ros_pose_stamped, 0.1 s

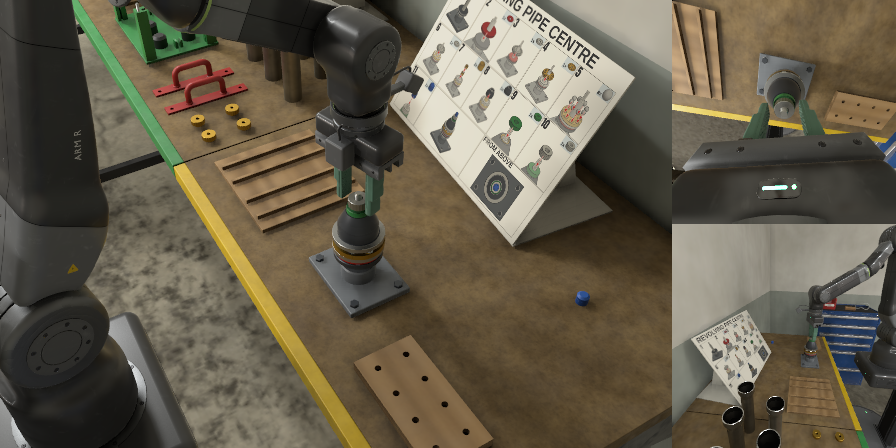R 482 30 161, 0 0 -100, 28 -96 0, 42. Base. Camera 114 -599 809, 34 64 -69, 87 -48 -2
pose: {position: {x: 0.4821, y: 0.0296, z: 0.1606}, orientation: {x: -0.990, y: -0.142, z: 0.001, w: 0.002}}
gripper: {position: 0.0416}
base: {forward: 0.0000, left: 0.0000, turn_left: 0.000}

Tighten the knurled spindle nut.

pose: {position: {x: 0.4824, y: 0.0289, z: 0.1611}, orientation: {x: -0.963, y: -0.270, z: 0.001, w: 0.002}}
base: {forward: -0.0001, left: 0.0001, turn_left: 0.000}
